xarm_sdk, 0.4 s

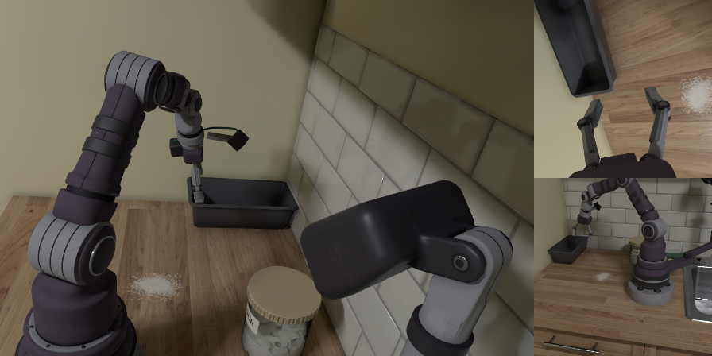R 342 118 155, 36 6 -93, -67 -67 -30, 59. Camera -218 -329 550, 78 42 -45, 54 -82 17
arm.set_servo_cartesian([342.1, 118.2, 154.9, -162.2, -11.7, -48.7])
arm.set_gripper_position(549)

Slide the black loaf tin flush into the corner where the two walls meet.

arm.set_servo_cartesian([337.1, 116.7, 158.5, -162.6, -11.5, -48.8])
